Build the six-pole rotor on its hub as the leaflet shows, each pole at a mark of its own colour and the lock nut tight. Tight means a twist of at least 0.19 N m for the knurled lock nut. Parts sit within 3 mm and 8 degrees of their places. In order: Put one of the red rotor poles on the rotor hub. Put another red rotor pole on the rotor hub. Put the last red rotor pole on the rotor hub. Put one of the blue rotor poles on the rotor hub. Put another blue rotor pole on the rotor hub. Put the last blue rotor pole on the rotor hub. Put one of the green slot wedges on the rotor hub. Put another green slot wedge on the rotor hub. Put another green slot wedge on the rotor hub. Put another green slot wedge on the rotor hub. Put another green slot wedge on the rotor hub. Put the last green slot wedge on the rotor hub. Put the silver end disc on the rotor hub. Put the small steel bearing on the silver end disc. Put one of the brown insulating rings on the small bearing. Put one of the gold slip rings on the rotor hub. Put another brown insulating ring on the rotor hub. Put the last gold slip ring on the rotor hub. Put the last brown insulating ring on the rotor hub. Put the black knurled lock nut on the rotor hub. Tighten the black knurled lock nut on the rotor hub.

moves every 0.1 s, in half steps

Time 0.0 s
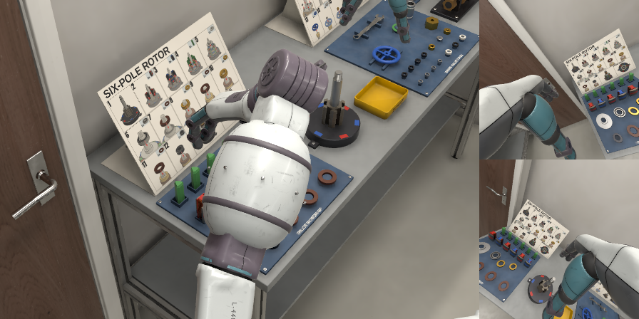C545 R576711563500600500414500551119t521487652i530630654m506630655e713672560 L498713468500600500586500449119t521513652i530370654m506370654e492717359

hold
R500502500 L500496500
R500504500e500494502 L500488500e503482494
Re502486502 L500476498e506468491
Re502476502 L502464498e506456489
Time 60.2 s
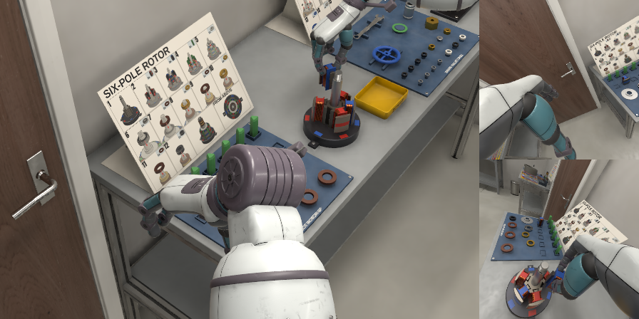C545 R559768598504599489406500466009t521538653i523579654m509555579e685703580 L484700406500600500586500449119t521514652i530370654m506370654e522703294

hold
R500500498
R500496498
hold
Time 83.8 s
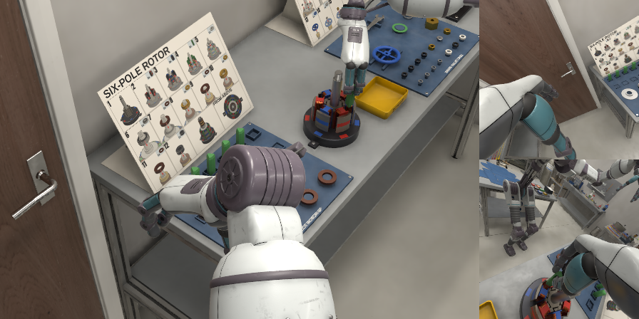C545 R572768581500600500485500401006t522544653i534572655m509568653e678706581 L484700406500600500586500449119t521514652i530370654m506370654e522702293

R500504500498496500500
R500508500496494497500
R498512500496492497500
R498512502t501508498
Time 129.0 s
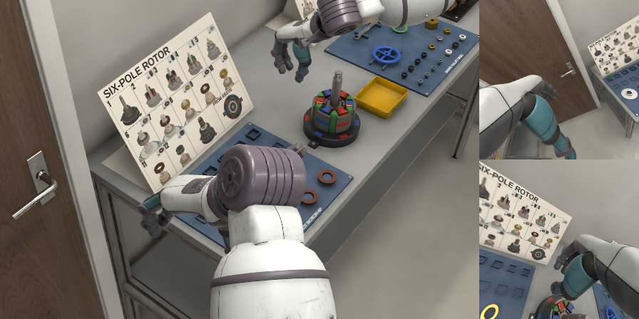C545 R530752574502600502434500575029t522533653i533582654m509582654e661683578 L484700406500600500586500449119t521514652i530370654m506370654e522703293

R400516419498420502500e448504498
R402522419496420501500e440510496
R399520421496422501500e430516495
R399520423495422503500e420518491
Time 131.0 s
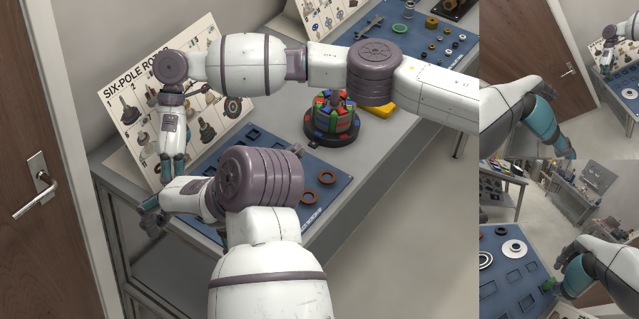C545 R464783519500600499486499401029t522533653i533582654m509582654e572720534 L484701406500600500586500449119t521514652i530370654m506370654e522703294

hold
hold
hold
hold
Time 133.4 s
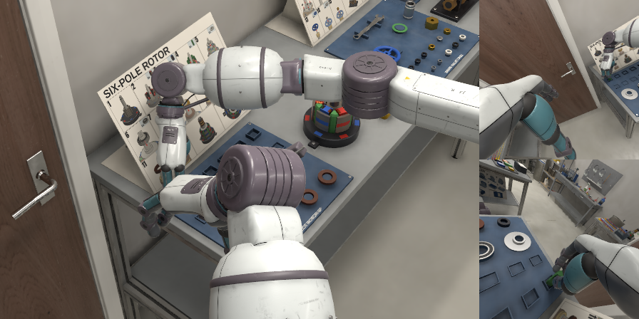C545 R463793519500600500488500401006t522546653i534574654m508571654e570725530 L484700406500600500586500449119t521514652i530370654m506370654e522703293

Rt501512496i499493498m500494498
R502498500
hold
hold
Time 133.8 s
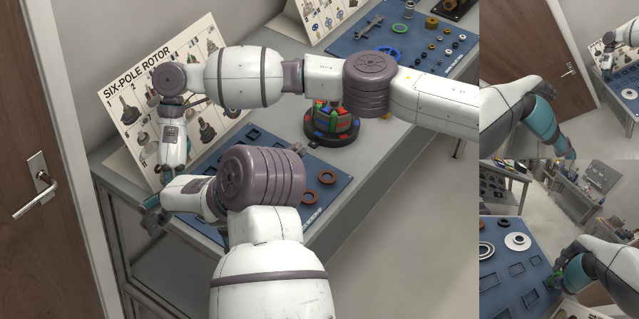C545 R464792519500600500488500401006t522546653i534574654m509570654e570725530 L484700406500600500586500449119t521514652i530370654m506370654e522703293

hold
R500492500
R500478500
R500446500
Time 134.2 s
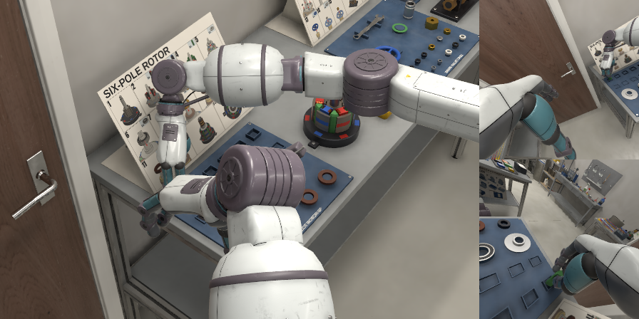C545 R464790520500600500488500401006t522546653i534574654m509570654e570724531 L484700406500600500586500449119t521514652i530370654m506370654e522703293

R500418500500502500500e508452515
R500394500500514500500e523438534
R502386502500530500500e540434553
R511390508500550500500e570438580
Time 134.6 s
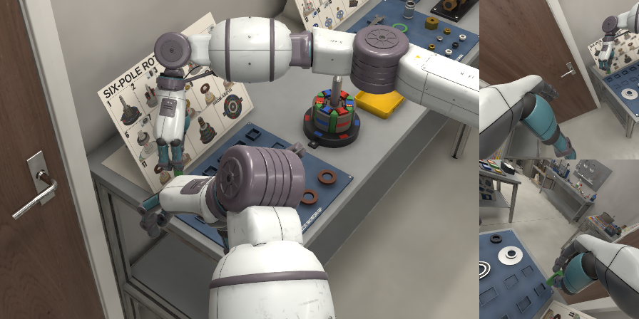C545 R464769520500600501475501403006t522546653i534574654m509570654e574714537 L484700406500600500586500449119t521514652i530370654m506370654e522703293

R520396515500568500500e596436597
R540404529500578502500e618428607
R557410538498580502500e630424600
R561432536497580504500e624424583
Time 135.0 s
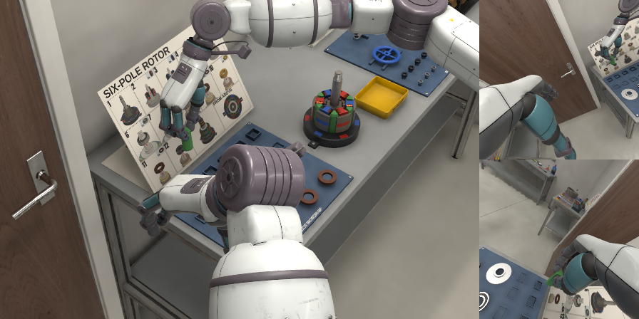C545 R472750525501600501430502429006t522546653i534574654m509570654e595699556 L484700406500600500586500449119t521514652i530370654m506370654e522703293

R554462529498578502500e612434561
R544476527498576502500e591428541
R542484529498576502500i498492497e577426525
R545484534500574502500e571418514
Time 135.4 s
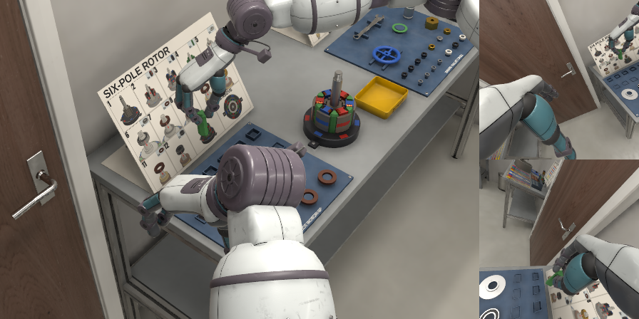C545 R481746531500600500403500474005t522546653i534573654m509570654e614684565 L484700406500600500586500449119t521514652i530370654m506370654e522703293

R557490536500574500500e568422507
R568488544500574502500e568428505
R579494549500574500500e568440505
R584496554502576500500e562452504
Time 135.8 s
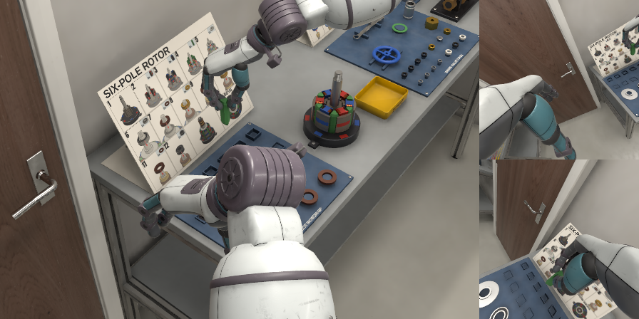C545 R495745540500600499403500525005t522546653i534573654m509570654e628671567 L484700406500600500586500449119t521514652i530370654m506370654e522703293

R586496557502578498500e557480511
R586494559502580498500e548498514
R587498561500580498500e539500510
R585496561500580498500e531504509
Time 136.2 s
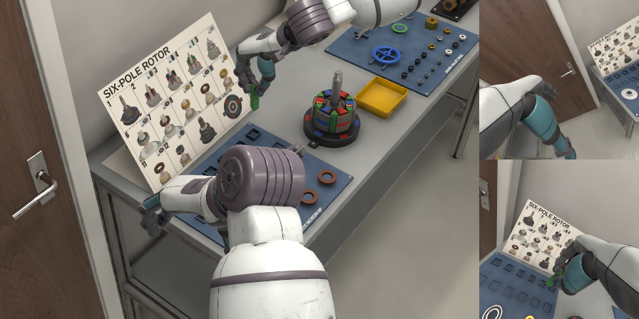C545 R512744552499600499430500572005t522546653i534573654m509570654e639668570 L484700406500600500586500449119t521514652i530370654m506370654e522703293

R586494559501580496500e525510510
R586494557501580496500
R588494559503580496500
R584496556501580494500e505490497
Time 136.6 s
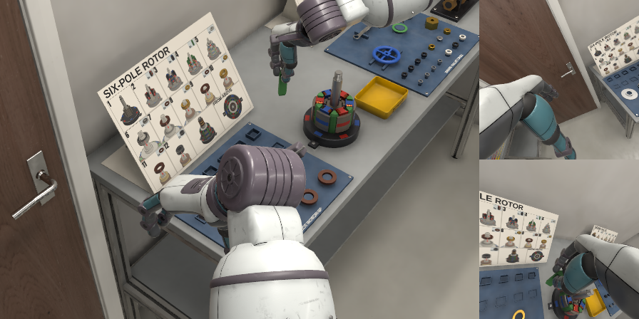C545 R529742564498600500478500597005t522546653i534573654m509570654e645670572 L484700406500600500586500449119t521514652i530370654m506370654e522703293

R578498553501582494500e497490495
R567500547501582494500e487496496
R556500542501580496500e481496495
R552498543499578496500e479492493
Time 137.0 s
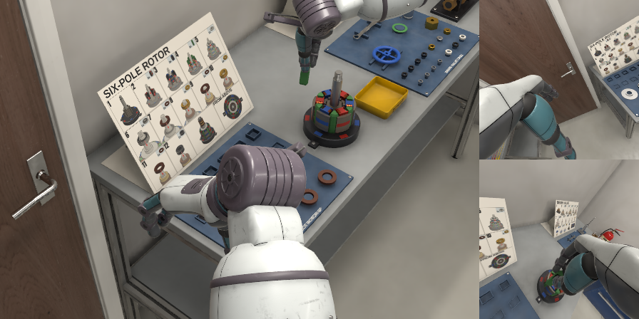C545 R542742573498600500532501595005t522546653i534573654m509570654e645669571 L484700406500600500586500449119t521514652i530370654m506370654e522703293

R555494546499574496500e485486491
R567494560499572494500e506500501
R582494580501570496500e527508508
R586502593499572496500e530520513
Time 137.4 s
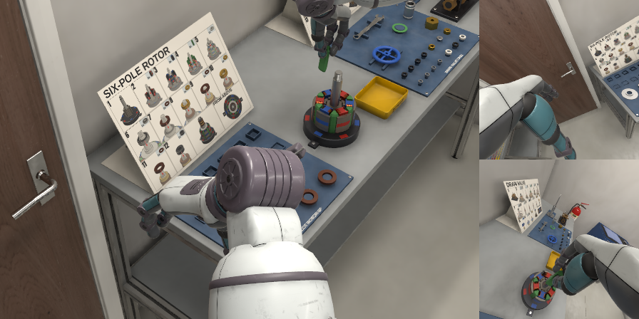C545 R556741587499600500573501568005t522546653i534573654m509570654e647669572 L484700406500600500586500449119t521514652i530370654m506370654e522703293

R576508592498574498500e518522511
R552532569498562498500
R528562541498538498500
R510584516501516496500
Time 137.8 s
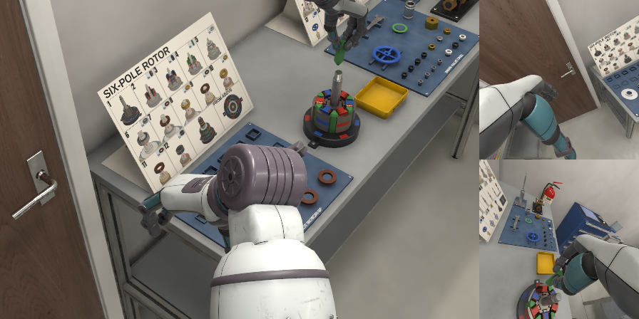C545 R565749599499600499593501538005t522546653i534573654m509570654e650674574 L484700406500600500586500449119t521514652i530370654m506370654e522703293

R502594500e485532508
R499588496
R499576496
R501552496
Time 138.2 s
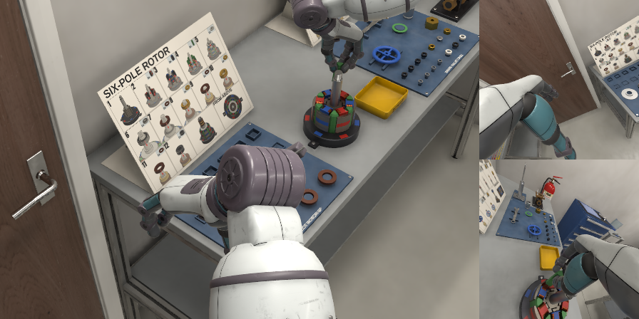C545 R565766598501600500593499537005t522546653i534573654m509570654e647681576 L484700406500600500586500449119t521514652i530370654m506370654e522703293

R500522498
hold
hold
hold
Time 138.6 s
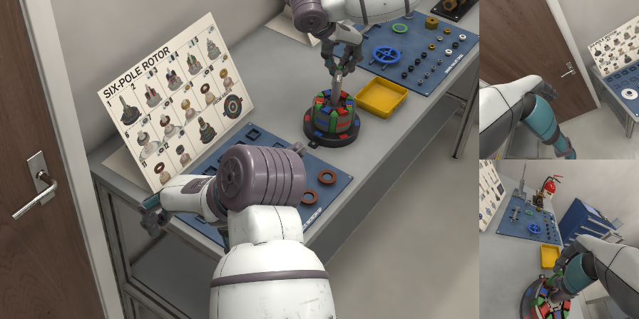C545 R565767598500600500593500537005t522546653i534573654m509570654e647682576 L484700406500600500586500449119t521514652i530370654m506370654e522703293

R498502500
R498506500501496496500
R496510499501492492500
R496512499501492492500
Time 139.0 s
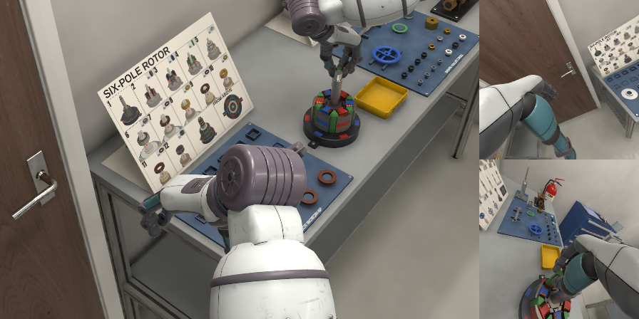C545 R565769598503600501592496540005t522546653i534573654m509570654e645683576 L484700406500600500586500449119t521514652i530370654m506370654e522703293

R498512500501494494500
R500512500
R502510500
R502512500
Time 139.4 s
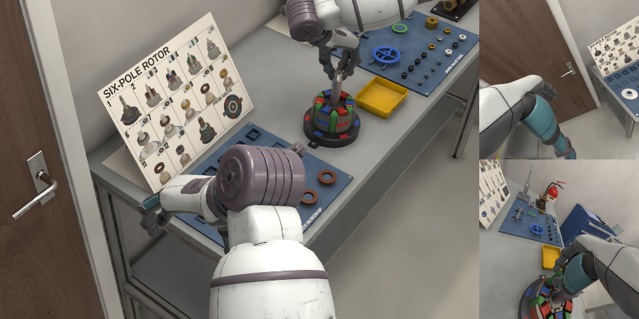C545 R565771598505600501591495542005t522546653i534573654m509570654e643684576 L484700406500600500586500449119t521514652i530370654m506370654e522703293

R500512500e496500499
R500512498e494500499
R498506500
hold
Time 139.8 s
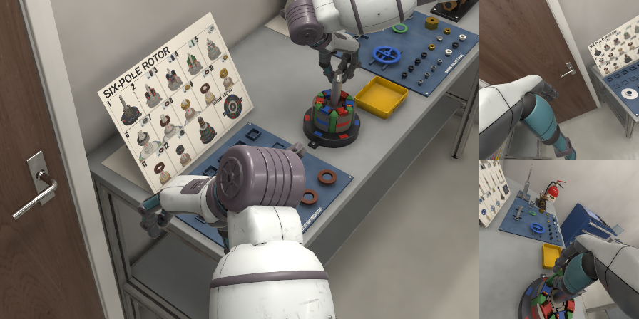C545 R565773598505600501591495542005t522546653i534573654m509570654e643684576 L484701406500600500586500449119t521514652i530370654m506370654e522703293

R500498500
hold
hold
hold
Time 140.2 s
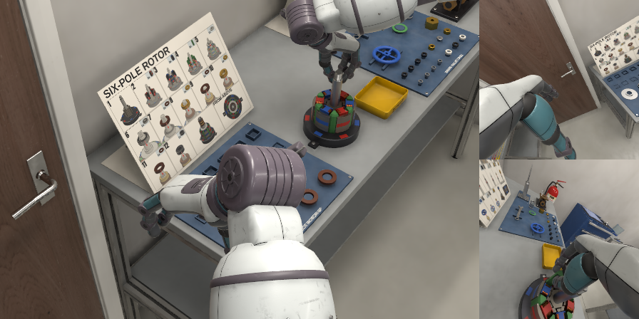C545 R565773598505600501591495542005t522546653i534573654m509570654e643684576 L484700406500600500586500449119t521514652i530370654m506370654e522703293

R500520500
R500538500t500508498i499494498m500496498
R500542500t500503499i500498499m500499499
R500530502t500499500i500501500m500501500
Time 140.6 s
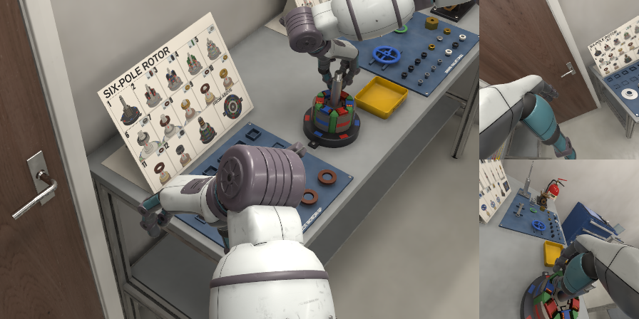C545 R565779598505600501591495542007t522545653i534574654m509570654e642687576 L484700406500600500586500449119t521514652i530370654m506370654e522703293

R500518500
R500510498i499501500m500501500
Rt500499500m500501500
R500500500t500497500i500503500m500504500
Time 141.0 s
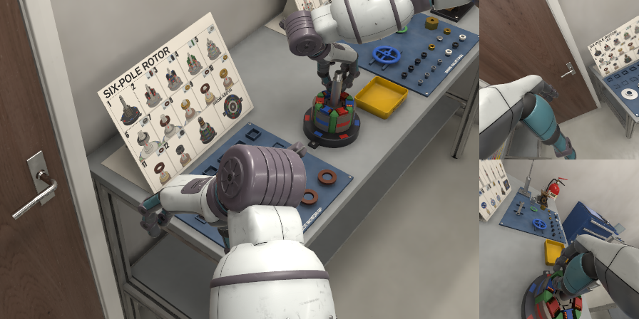C545 R565781598505600501591495542010t522544653i534576654m508572654e641688576 L484700406500600500586500449119t521514652i530370654m506370654e522703293

Rt500491500i500507500m500510500
Rt500490500i500510500m500513500
Rt499491500
Rt499493500i500502500m500503500
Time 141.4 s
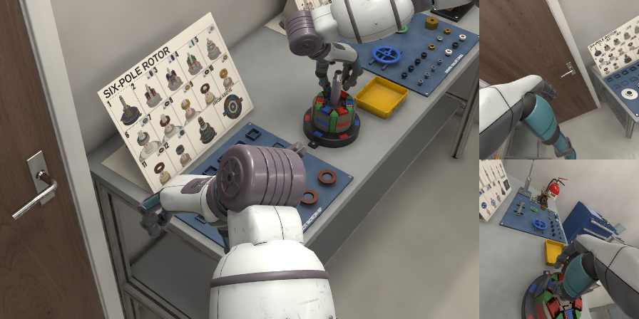C545 R565781598505600501591495542031t521534653i534586654m508584654e641688576 L484700406500600500586500449119t521514652i530370654m506370654e522703293

Ri500497500m501499500
hold
Rt500498501m500499501
R500484500t500499501e502490498
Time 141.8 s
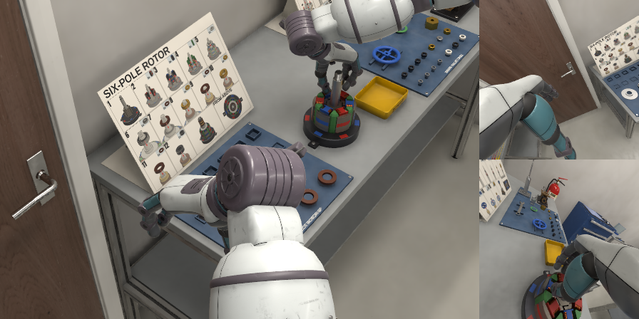C545 R565781598505600501591495542031t521531653i534582654m509583654e641688576 L484700406500600500586500449119t521514652i530370654m506370654e522703293

R500456500t500500501e507478497
R500418500t500502500e515462494
R500390498t500503500e518450491
R492378487500494500500
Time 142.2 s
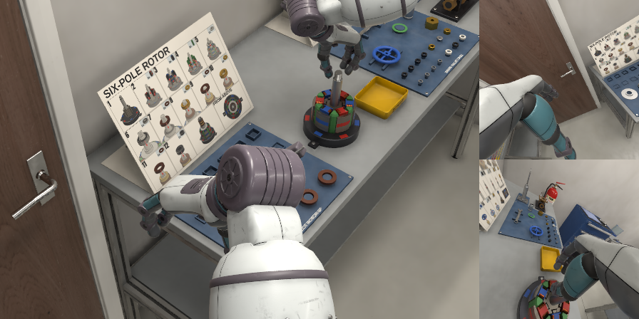C545 R565764598505600501591495542030t521533654i534582654m509583655e644681575 L484700406500600500586500449119t521514652i530370654m506370654e522703293

R475386466498486500500
R459424441498474500500t500499500i500502501m500502500
R443472418498460500500e472472485
R433508402498454500500t500497500i500502500e458478483
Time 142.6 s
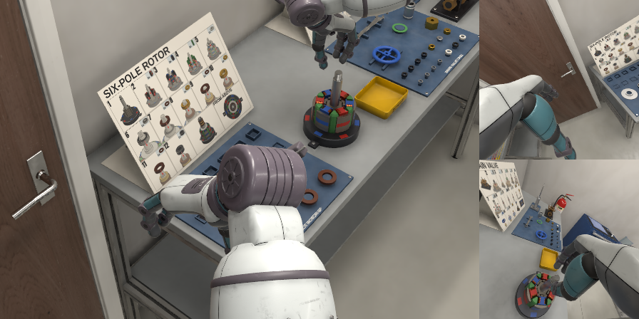C545 R557752585504600501580496560032t521532654i534584655m509585655e643674573 L484700406500600500586500449119t521514652i530370654m506370654e522703293

R426520393496456501500e444484481
R425522388496460501500i500502500m500501500e436492479
R425524386498462502500m500502500e429496476
R426528384498462502500t500498500i500502500e425498474
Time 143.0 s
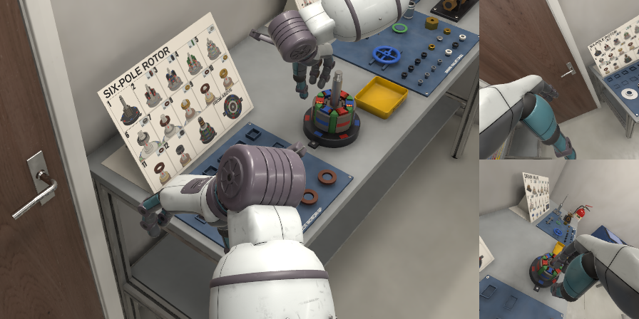C545 R542756563504600501560497580035t521530654i534586655m509586655e630671568 L484700406500600500586500449119t521514652i530370654m506370654e522703293

R427526387498464502500e424498469
R427522389498464502500i500501500m500501500e425494465
R427522389498464502500t501498500i500501500m500502500e425498463
R425522388497460504500i500502500e425502461
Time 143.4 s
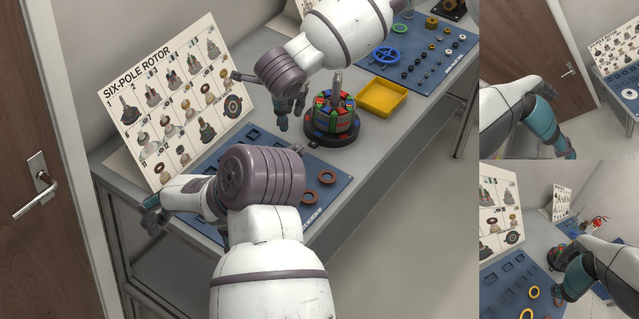C545 R527761540503600501538498592039t521528654i534587655m509588655e614670561 L484700406500600500586500449119t521514652i530370654m506370654e522703293

R427528387497458504500t500498500m500502500e426508459
R429532389497450504500i500502500e431510460
R430540393498442502500t500497500i500502500m500503500e439512464
R432550398497442504500t500498500m500502500e439516462
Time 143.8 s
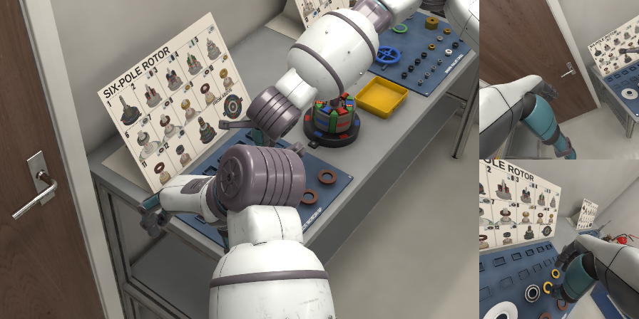C545 R513768518502600501503499600044t521526653i534590655m509591655e600672552 L484700406500600500586500449119t521514652i530370654m506370654e522703293

R432562398497454504500t500498500i500502500m500502500
R436576406497464504500
R444590422497468504500t500498500i500502500m500502500e437552463
R458596445497472504500t500498500e450552472
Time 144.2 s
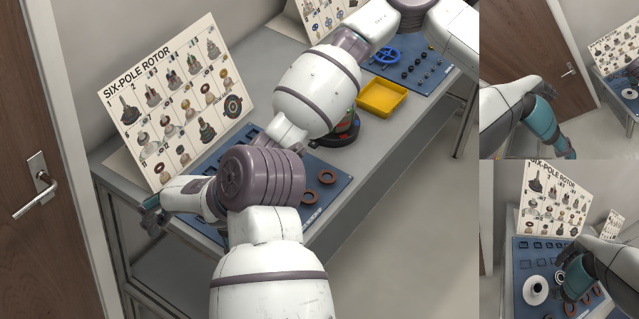C545 R502784500501600500478500597048t521524653i534592655m509592655e586680543 L484700406500600500586500449119t521514652i530370654m506370654e522703293

R477588466499476504500e470548485
R492562487499482504500e486536498
R501534496 Le500500500
hold
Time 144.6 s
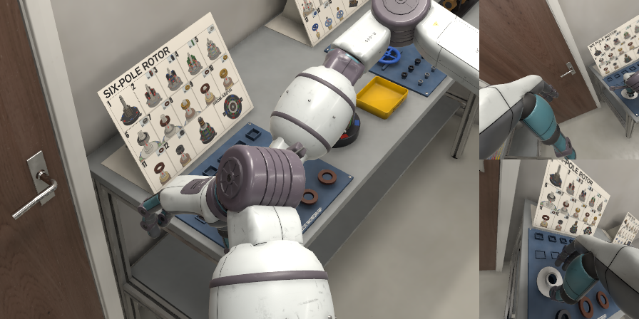C545 R500794497500600500468500595049t521523653i534593655m509593655e581687541 L484700406500600500586500449119t521514652i530370654m506370654e522703294

hold
hold
hold
hold
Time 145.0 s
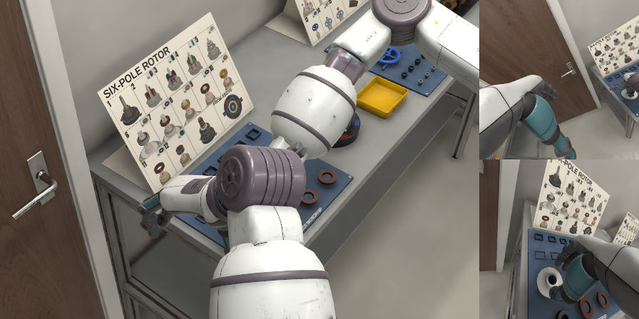C545 R500794497500600500468500595050t521523653i534593655m509593655e582686541 L484700406500600500586500449119t521514652i530370654m506370654e522703293

R499500504
hold
hold
hold
R498524500
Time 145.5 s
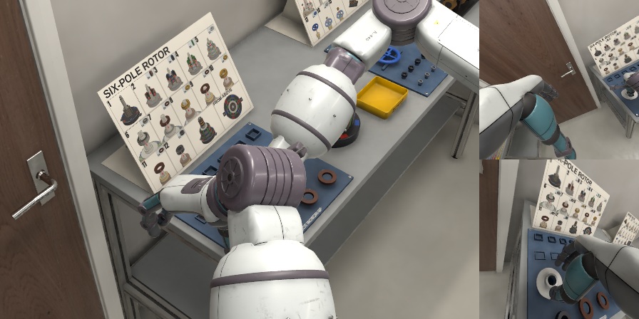C545 R500794497500600500468500595050t521523653i534593655m509593655e582686542 L484700406500600500586500449119t521514652i530370654m506370654e522703293

R496546501t500503500i500497500m500497500
R498552502t500507500i500494500m500494500
R498534500t500510500i500491500m500491500
R500518498500500500500t500507500
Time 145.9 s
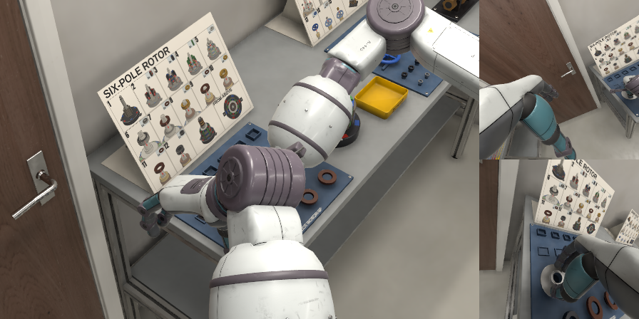C545 R499802497500600500468500595037t521530654i534587655m509587655e580692541 L484700406500600500586500449119t521514652i530370654m506370654e522703293

R500510498t500504500i500493500m500494500
Rt500503499i499497499m500497499
Rt501512497i499494498m500493497
Rt502521494i498491497m500490496
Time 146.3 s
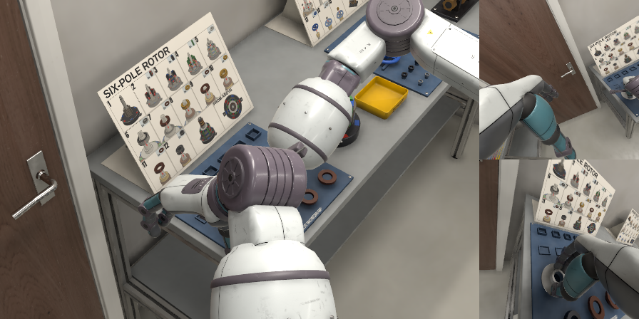C545 R499803497500600500468500595031t521532653i534583655m509584655e580693541 L484700406500600500586500449119t521514652i530370654m506370654e522703293

Rt502523493i499489497m499489496
Rt502523494i499489497m499488496
hold
Ri498489497
R500498502
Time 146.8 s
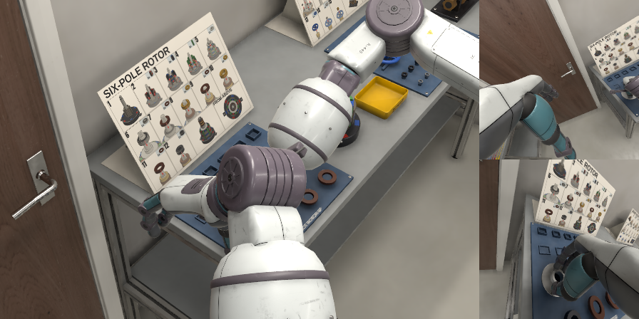C545 R499803497500600500468500595029t521534653i534582654m508583654e580693541 L484700406500600500586500449119t521514652i530370654m506370654e522703293

R502490502e502484498
R502464502
R500430502
R503400505500498500500e526442512
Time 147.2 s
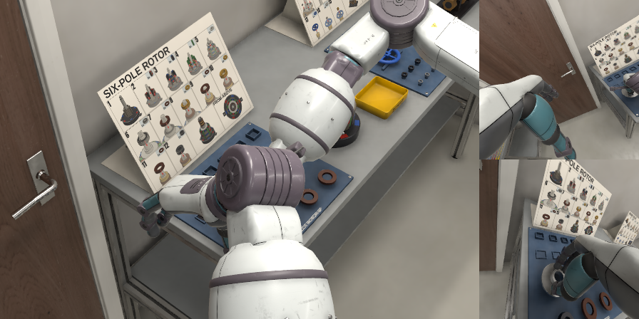C545 R499794498500600500468500595029t521534653i534582654m508583654e581688542 L484700406500600500586500449119t521514652i530370654m506370654e522702293

R509376510e539422512
R516366517500496500500e552416519
R526370527e563426526
R535380546500496498500e577434537
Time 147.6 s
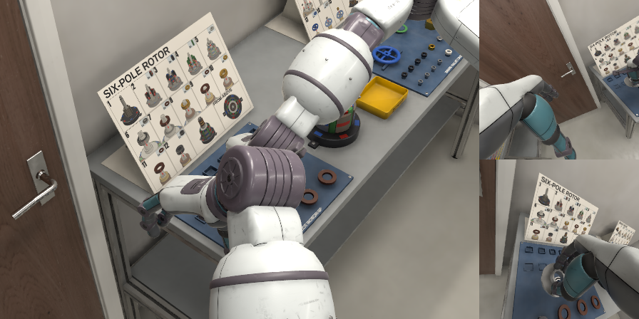C545 R503769502499600500466500594029t521534653i534582654m508583654e591673546 L484700406500600500586500449119t521514652i530370654m506370654e522703293

R548398567500496498500e592446547
R561422585500496498500e606462558
R573448599500496500500e617478564
R580470606498496500500e623494565
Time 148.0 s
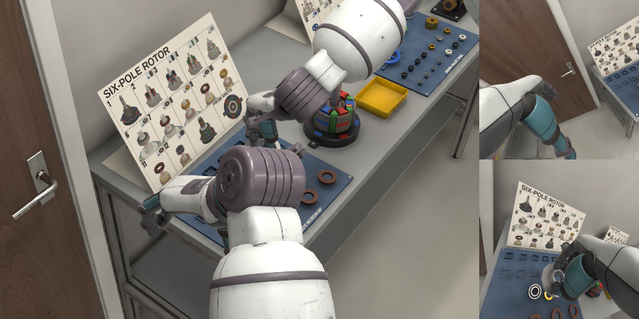C545 R515754519499600500463500593029t521534653i534582654m508583654e611665557 L484700406500600500586500449119t521514652i530370654m506370654e522703293

R579480612498496498500e627506563
R579484612500496498500e628514557
R579486612e629522552
R581486611500498500500e635546553
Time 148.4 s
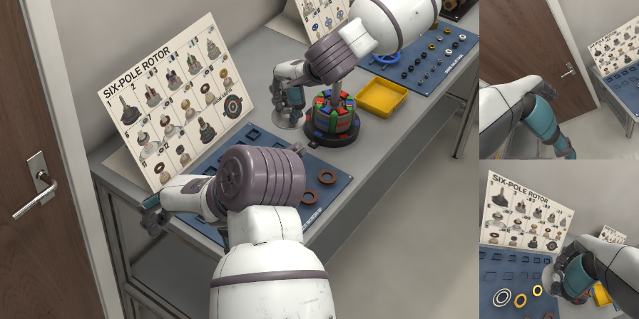C545 R531751542500600500460500592029t521534653i534582654m508583654e637667569 L484700406500600500586500449119t521514652i530370654m506370654e522703293

R583490611500498500500e634558546
R583492611500496498500e634554536
R579490610500496498500e628544523
R577488610500496500500e625562518
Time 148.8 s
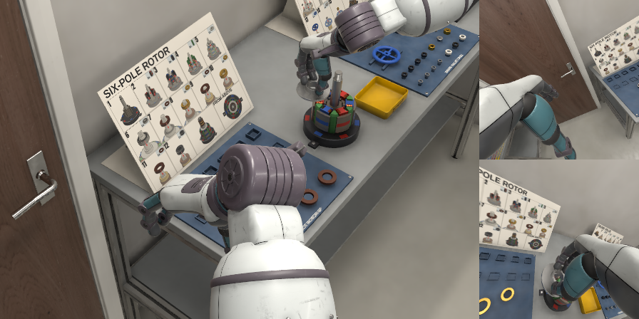C545 R545749561500600500458501591029t521534653i534582654m508583654e664678577 L484700406500600500586500449119t521514652i530370654m506370654e522703293

R579492610
R576496606502498500500
R566502592
R550512567502498500500
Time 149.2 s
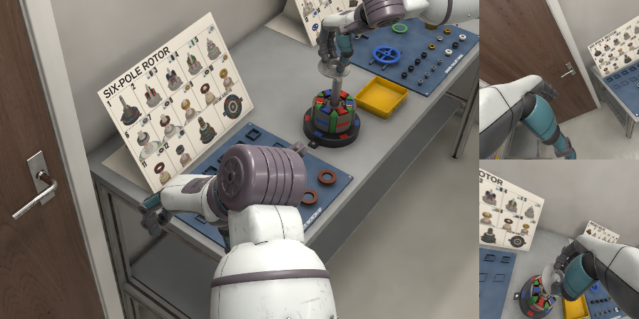C545 R561749584500600500456500590029t521534653i534582654m508583654e685690578 L484700406500600500586500449119t521514652i530370654m506370654e522703293

R532528542
R515530519e523510498
R505518507e506502499
R500502500500500500500e498500500
